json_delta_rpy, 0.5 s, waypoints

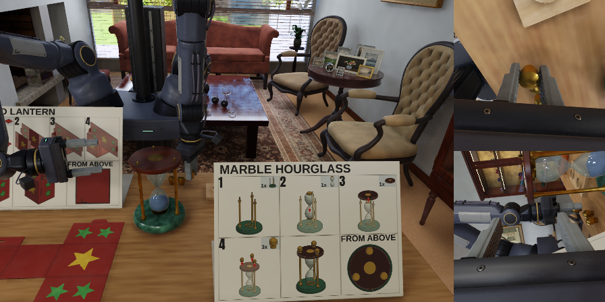R 474 -9 194, -29 96 0, 0 -1 -100, 70. L 296 221 41, 0 0 -100, 93 -37 0, 24. Base. Camera 1221 333 615, -89 0 -46, -2 100 3

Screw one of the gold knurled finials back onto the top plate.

{"right": {"position": {"x": 0.0, "y": -0.1, "z": 0.0}}, "left": {"position": {"x": 20.6, "y": -18.4, "z": 191.2}, "rotation": {"roll": 0.3, "pitch": 0.4, "yaw": 16.1}, "grip": 0.00}, "base": {"forward": 0.1, "left": 0.0, "turn_left": 0.0}}
